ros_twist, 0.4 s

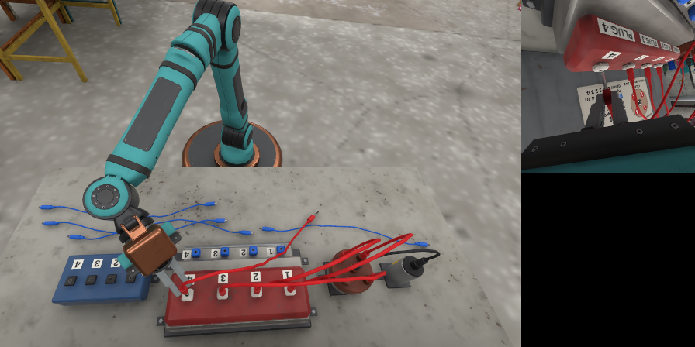R 744 -414 176, 87 30 -39, -33 94 0, 13. Base. Camera 892 -355 720, -50 32 -81, 44 89 8

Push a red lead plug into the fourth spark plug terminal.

twist: {linear: {x: -0.001, y: -0.001, z: -0.025}, angular: {x: 0.00, y: 0.00, z: 0.00}}
gripper: {position: 0.000}
cmd_vel: {linear: {x: 0.000, y: 0.000}, angular: {z: 0.000}}
